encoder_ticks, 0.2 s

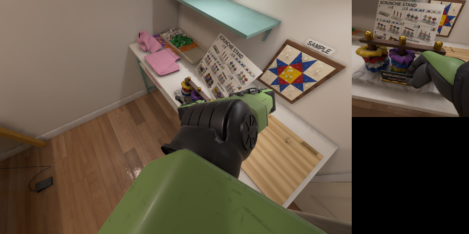R joints -43 56 131 -106 165, 218 -471 822, 36 -31 -88, -55 -83 8, 4, tips 15 37 124, 25 54 126, 7 57 124, -11 43 56. Torso joints 689. Base. Head -58 60. Camera 86 -57 1427, 26 -42 -87, -85 -53 0
1558,2682,3534,841,3927,4,15,37,124,25,54,126,7,57,124,-11,43,56,689,0,0,2048,1388,2732

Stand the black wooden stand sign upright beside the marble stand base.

1556,2684,3535,843,3930,4,15,37,124,24,54,125,8,58,125,-11,43,56,689,0,0,2048,1388,2732
